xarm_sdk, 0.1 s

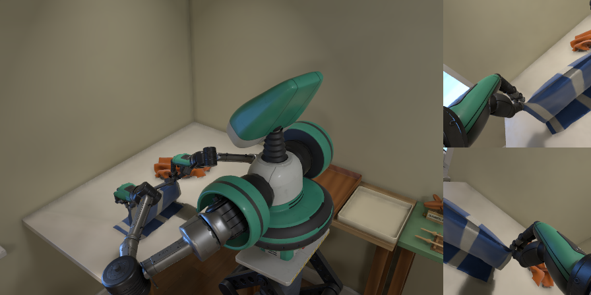R 515 -70 157, 35 1 -94, 94 4 35, 0, tips 13 39 123, 24 49 125, 6 43 123, -10 43 56, -22 42 51. L 513 176 172, 34 -4 -94, -93 13 -34, 0, tips 15 -37 125, 25 -48 125, 7 -48 126, -10 -43 56, -22 -42 51. Base. Camera -424 848 1072, 52 -68 -51, -79 -61 0
right.set_servo_cartesian([514.6, -69.5, 156.6, 159.7, 0.0, 92.4])
right.set_gripper_position(0)
right.move_thumb(12.9, 39.2, 122.9)
right.move_index(23.7, 49.1, 125.3)
right.move_middle(5.6, 42.8, 123.2)
right.move_ring(-9.8, 42.6, 55.9)
right.move_little(-21.8, 41.6, 51.0)
left.set_servo_cartesian([512.7, 175.8, 171.5, -159.9, 0.2, -97.8])
left.set_gripper_position(0)
left.move_thumb(14.9, -37.1, 125.2)
left.move_index(25.0, -48.2, 125.1)
left.move_middle(7.5, -47.9, 125.8)
left.move_ring(-10.4, -42.6, 56.0)
left.move_little(-21.8, -41.7, 51.2)
base.move(0.0, 0.0, 0.0)

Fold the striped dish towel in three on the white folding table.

right.set_servo_cartesian([513.5, -69.7, 156.0, 160.0, -0.1, 92.4])
right.move_thumb(16.7, 52.0, 118.1)
right.move_index(20.9, 39.0, 121.6)
right.move_middle(5.3, 39.6, 121.0)
right.move_ring(-9.9, 42.6, 55.7)
right.move_little(-21.5, 41.7, 51.2)
left.set_servo_cartesian([512.3, 175.6, 170.6, -159.9, 0.3, -97.8])
left.move_thumb(16.8, -58.2, 117.4)
left.move_index(20.9, -38.9, 121.1)
left.move_middle(5.0, -38.7, 120.4)
left.move_ring(-10.7, -42.9, 55.8)
left.move_little(-21.3, -41.7, 51.2)
base.move(-0.2, 0.0, 0.0)
